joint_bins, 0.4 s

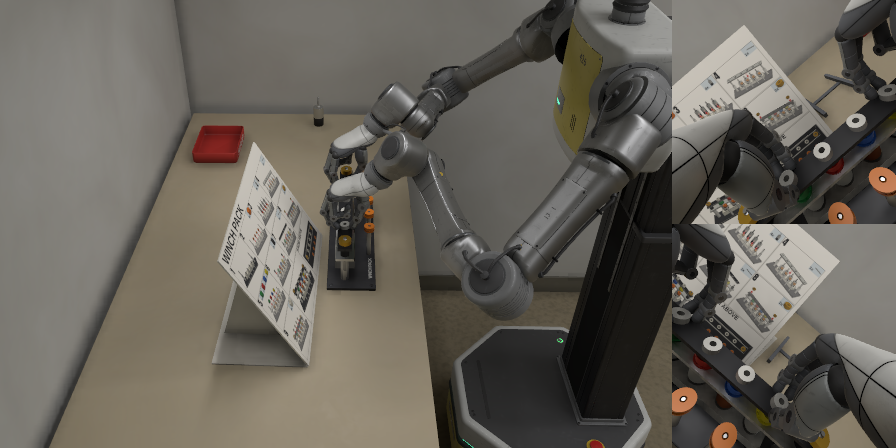R joints 38 33 -55 118 16 -88 64, 599 -76 118, 4 1 -100, 99 14 5, 17, tips 16 35 134, 25 69 136, 6 69 136, -11 44 64. L joints 37 34 -54 119 15 -87 63, 599 91 118, 5 -1 -100, -99 13 -5, 18, tips 16 -34 134, 26 -67 136, 7 -68 135, -11 -44 66. Torso joints 774. Base. Camera 582 1278 988, 3 -80 -59, -100 -3 0

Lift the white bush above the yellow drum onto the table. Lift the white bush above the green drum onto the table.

134 128 134 135 136 117 127 0 128 128 128 128 127 128 128 127 128 128 128 127 136 130 132 136 137 118 130 0 128 127 128 128 128 128 128 129 128 128 127 125 129 128 128 128
